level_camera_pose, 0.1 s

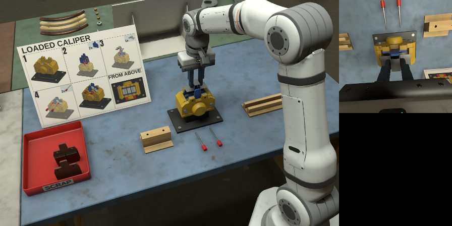R 63 674 832, 0 100 0, -95 0 -31, 22. Base. Camera 1661, -3 70 71, 100 4 0
R516669458500600500405500469022 B500500500

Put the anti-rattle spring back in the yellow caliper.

R516673458500600500405500469020
